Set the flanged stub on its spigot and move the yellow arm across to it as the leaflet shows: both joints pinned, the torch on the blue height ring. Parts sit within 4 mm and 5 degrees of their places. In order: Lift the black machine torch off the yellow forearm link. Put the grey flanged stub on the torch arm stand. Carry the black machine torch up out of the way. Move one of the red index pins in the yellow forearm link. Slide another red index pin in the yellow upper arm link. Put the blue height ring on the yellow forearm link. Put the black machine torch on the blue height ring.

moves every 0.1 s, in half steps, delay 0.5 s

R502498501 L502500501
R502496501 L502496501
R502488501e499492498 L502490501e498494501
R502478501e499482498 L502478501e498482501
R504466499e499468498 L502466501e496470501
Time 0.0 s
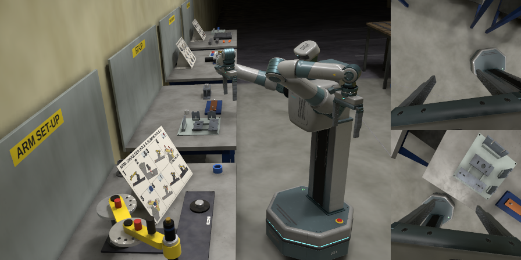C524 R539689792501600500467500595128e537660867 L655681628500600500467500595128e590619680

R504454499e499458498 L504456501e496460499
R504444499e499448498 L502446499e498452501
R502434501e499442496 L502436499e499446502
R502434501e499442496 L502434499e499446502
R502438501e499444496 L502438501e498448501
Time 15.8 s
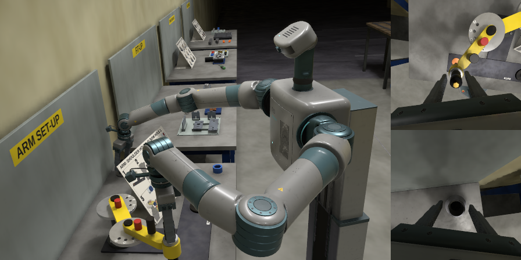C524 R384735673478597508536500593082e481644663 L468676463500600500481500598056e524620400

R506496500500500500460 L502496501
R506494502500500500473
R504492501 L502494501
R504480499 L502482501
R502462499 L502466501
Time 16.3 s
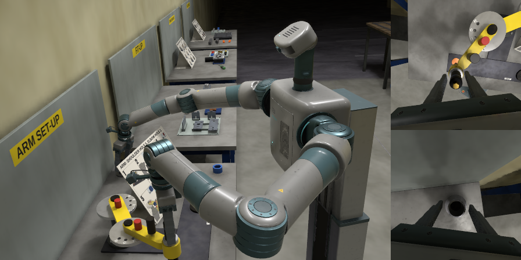C524 R384735673477597508536500593077e481644663 L468676463500600500481500598054e524621400

R503426497500502500500 L504436499e494464507
R506396493500506500500 L504410499e497450505
R513368489499510502500 L505388497e496436509
R519356482499514502500 L505376497e499418510
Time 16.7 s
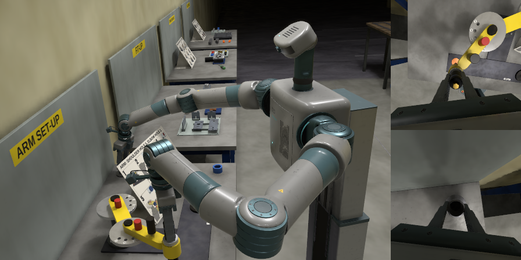C524 R384735673478597508536500593047e482644664 L468676463500600500480500598032e524621400

R527356476499516502500 L505374497e500410515
R535360470500518500500 L504372499e506398518
R543364464500520500500 L504378499e509402521
R549368457500522500500 L504386499e512404524
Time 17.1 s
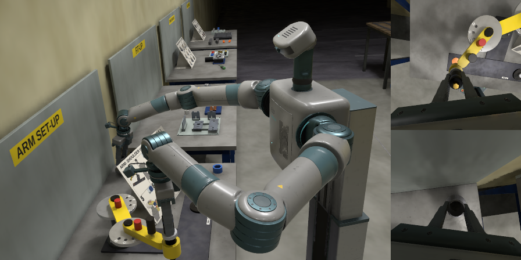C524 R384724673478597509538500592047e483636668 L467666463501600500480500598032e524613400

R556374451500526500500 L504404499e511422521
R566380445500528500500 L507424504e509434519
R574388437500528500500 L516442519e508440519
R580394430500530500500 L530454537e503448521
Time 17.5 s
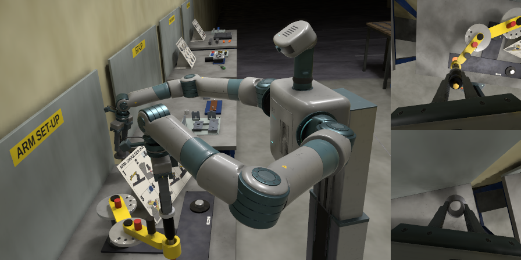C524 R387704670478597511545500589047e487628674 L468649463501600501481499598032e525602402

R584402423498530499500 L550464563e498456524
R588408418498532499500 L565470583e490464529
R595418415498532499500 L575478600e485464533
R600430410500534500500 L580482606e479462540
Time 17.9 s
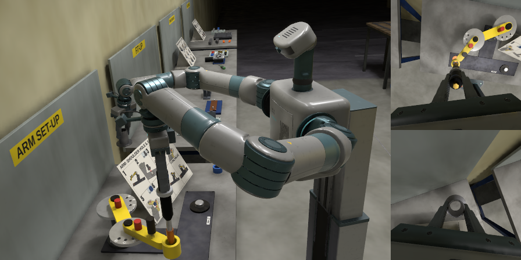C524 R396684663480597514557500582047e491619678 L468633464501600501480500598032e527588405

R605448408500534500500 L579486608e476460545
R610466405500534500500 L579488608e474460551
R612484405498534499500e488480484 L577490607e472460559
R614500406499534498500e486476482 L577490607e473458563
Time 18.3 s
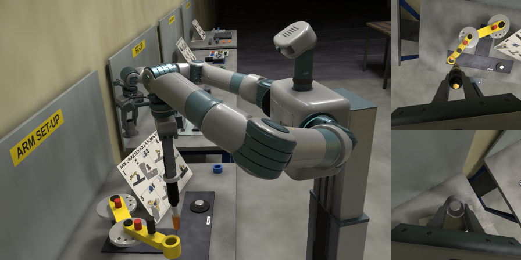C524 R409668651482597517571500571047e494613681 L474627472500600500480500598032e528579408

R613520408499534498500e481482478 L574490598e476458562
R613536408501534498500e474492473 L566488581e481462555
R609552409501534498500e467506469 L551488559e487472542
R603564413501532498500e462514463 L535490538e492482529
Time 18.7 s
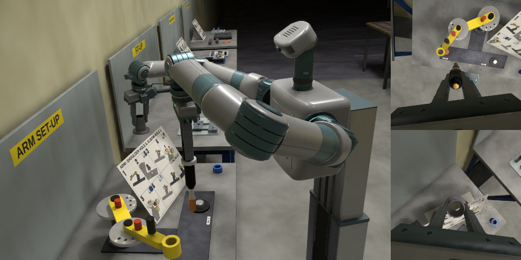C524 R428659635486597521584501554047e494609680 L488625493500600500480500598032e524571418

R598574416499532498500e460522463 L522492518
R597580422499530498500e459528460
R595588423498530499500e456534455
R592592427500528500500e453540450
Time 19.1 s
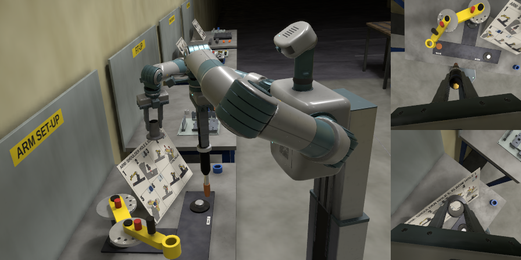C524 R443661622490597522592501539047e493607678 L498624507500600500480500598032e521565425

R587594428500526500500e449546441
R582594433501524498500e450552437
R579596436499522498500e454556438
R575602443499520498500
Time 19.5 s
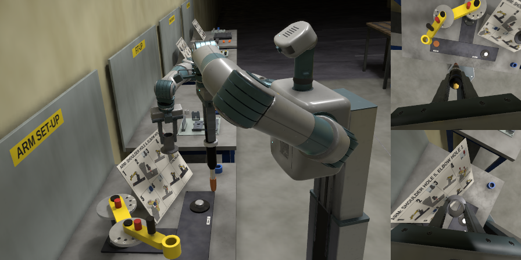C524 R461675607495597524598501519047e485611671 L502623512500600500480500598032e521562429

R567604449498516499500
R557606457500514500500
R542598467500510500500
R526586480
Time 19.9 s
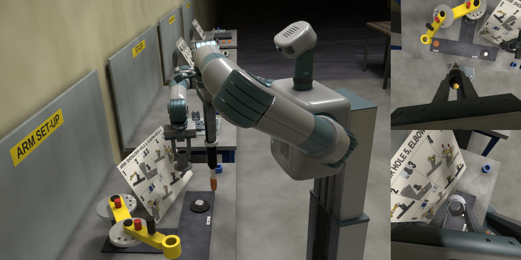C524 R475692595498597525600501504047e477619661 L502623513500600500480500598032e521562429

R515564490
R507544498500502500500e500526494
R504522501
hold
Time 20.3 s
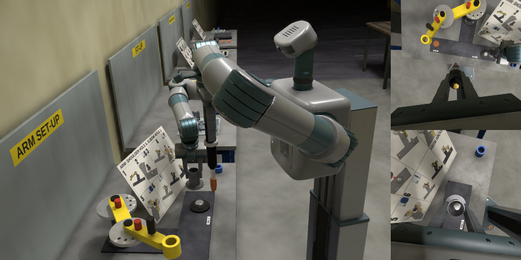C524 R484708588501597524600501495047e473628654 L502623512500600500480500598032e521562429

hold
hold
hold
hold
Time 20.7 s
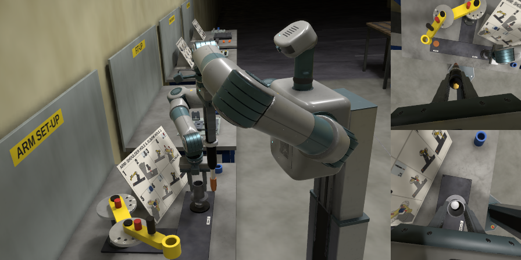C524 R487722586502597524600500493047e472638650 L502623512500600500480500598032e521562429

hold
hold
R502496501
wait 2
R503504497
R502514494
R502524494
R503530495
R505530497
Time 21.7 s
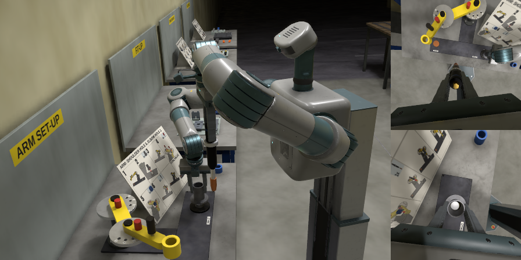C524 R487722586502597524600500492047e472638651 L502623512500600500480500598032e521562429

R504526499
R504516499
hold
hold
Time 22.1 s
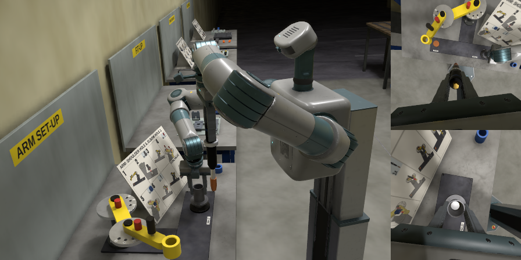C524 R487725585502597525600500492047e472640650 L502623512500600500480500598032e521562429

hold
R504502499500500500515
R504498499500500500511
R504488499
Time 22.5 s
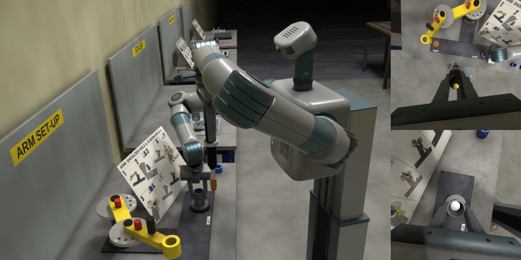C524 R487730585502597524600500492047e473643649 L502623512500600501480500598032e521562429

R502472499
R500452500
R501436498
R495428486e487452495
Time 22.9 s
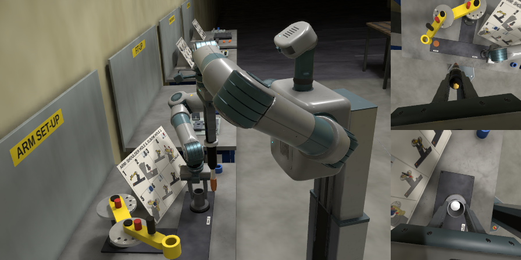C524 R487730585502597524600500492061e473643649 L502623512500600500480500598032e521562429

R489428472498500499500
R473428443496500501500
R461426420492500500500
R454428401489500501500
